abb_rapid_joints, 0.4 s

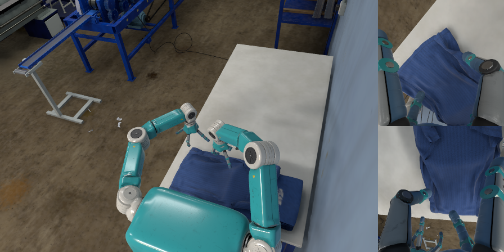R joints 138 20 -122 83 -41 57 117, 467 9 299, 21 -4 -98, -58 80 -16, 45, tips 0 -29 124, 92 0 112, 0 29 123, -96 0 108. L joints 83 43 -70 67 -90 91 40, 577 231 197, 0 0 -100, 100 1 0, 92, tips 0 53 124, 95 0 109, 0 -52 123, -95 0 109. Torso joints 466. Base. Camera -333 -264 1425, 59 33 -74, 38 -92 -11
T_ROB_R: MoveAbsJ [138.4,19.5,-122.1,82.9,-41.4,57.2,116.5], vmax, fine, tool0;
T_ROB_R: g_MoveTo 44.8;
T_ROB_R: Set_thumb [0.0,-29.2,123.6];
T_ROB_R: Set_index [92.0,0.0,112.2];
T_ROB_R: Set_middle [0.0,29.0,123.0];
T_ROB_R: Set_ring [-96.1,0.0,108.4];
T_ROB_L: MoveAbsJ [83.5,43.4,-70.5,66.7,-89.7,91.0,40.4], vmax, fine, tool0;
T_ROB_L: g_MoveTo 92.0;
T_ROB_L: Set_thumb [0.0,53.3,123.6];
T_ROB_L: Set_index [95.3,0.0,109.5];
T_ROB_L: Set_middle [0.0,-52.2,123.5];
T_ROB_L: Set_ring [-95.3,0.0,109.4];
Set_torso [465.7];
Set_base [0.0,0.0,0.0];

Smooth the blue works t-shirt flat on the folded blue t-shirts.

T_ROB_R: MoveAbsJ [138.3,19.4,-122.2,82.7,-41.3,57.4,116.8], vmax, fine, tool0;
T_ROB_R: g_MoveTo 44.9;
T_ROB_R: Set_thumb [0.0,-29.8,123.8];
T_ROB_R: Set_index [95.9,0.0,108.3];
T_ROB_R: Set_middle [0.0,29.7,123.4];
T_ROB_R: Set_ring [-95.8,0.0,108.8];
T_ROB_L: MoveAbsJ [84.0,41.6,-70.6,65.0,-89.6,91.2,39.1], vmax, fine, tool0;
T_ROB_L: g_MoveTo 91.9;
T_ROB_L: Set_thumb [0.0,53.4,123.6];
T_ROB_L: Set_index [97.1,0.0,108.3];
T_ROB_L: Set_middle [0.0,-51.9,123.4];
T_ROB_L: Set_ring [-96.9,0.0,107.9];
Set_base [0.3,-0.1,0.1];
